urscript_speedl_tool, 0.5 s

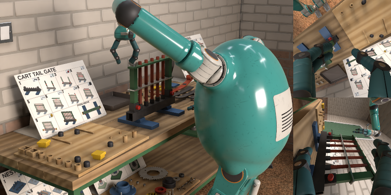R 232 561 1999, -75 -21 -62, 28 -96 -2, 126, tips 0 -75 146, 12 74 147, -12 74 147. L -93 345 1775, -1 100 0, -94 0 -34, 40, tips 0 29 145, 12 -28 147, -12 -28 146. Base. Camera 1523, 0 28 96, 100 1 0

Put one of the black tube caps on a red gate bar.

speedl(in_tool([0.000, 0.000, 0.000, 0.00, 0.00, 0.00]), a=5) # right
rq_move(0) # right
set_thumb([0.000, 0.000, 0.000]) # right
set_index([0.000, 0.000, 0.000]) # right
set_middle([0.000, 0.000, 0.000]) # right
speedl(in_tool([0.106, 0.077, 0.127, -0.01, 0.00, 0.65]), a=5) # left
rq_move(175) # left
set_thumb([0.000, 0.000, 0.000]) # left
set_index([0.000, 0.000, 0.000]) # left
set_middle([0.000, 0.000, 0.000]) # left
set_base([0.000, 0.000, 0.000])
